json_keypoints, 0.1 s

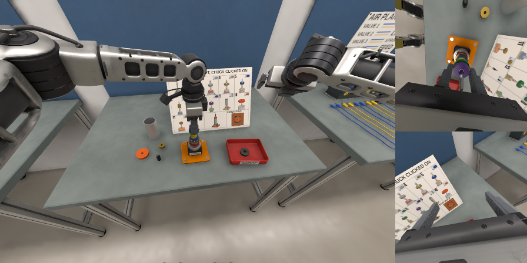R 547 -278 285, 73 -23 -65, -30 -95 0, 110. L 479 14 167, 0 0 -100, 99 10 0, 38. Base. Head 0 46. Camera 120 0 508, 70 0 -72, 0 -100 0
{"right": {"points": [460.1, -250.6, 362.7, 566.9, -216.1, 285.0, 528.1, -340.0, 285.2]}, "left": {"points": [479.6, 14.3, 286.8, 508.4, 17.2, 166.7, 450.6, 11.2, 166.8]}, "base": [0.0, 0.0, 0.000], "head": [-0.001, 0.802]}

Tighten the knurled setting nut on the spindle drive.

{"right": {"points": [460.5, -250.4, 362.5, 567.3, -215.8, 284.9, 528.5, -339.9, 285.1]}, "left": {"points": [479.8, 14.4, 286.7, 499.7, 8.7, 166.7, 459.5, 19.9, 166.8]}, "head": [-0.002, 0.801]}
